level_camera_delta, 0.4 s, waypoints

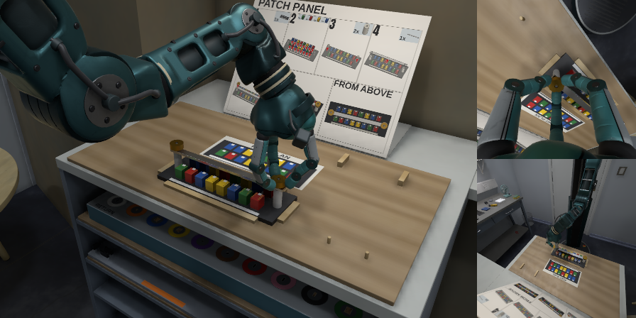R 66 391 599, -1 100 -1, -95 0 33, 20, tips 0 -18 151, 15 9 151, -17 10 152. Base. Camera 464, 0 51 86, 100 0 0

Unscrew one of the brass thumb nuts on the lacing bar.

R500499499501412500485t500517491i480489488m522487486 B500500500
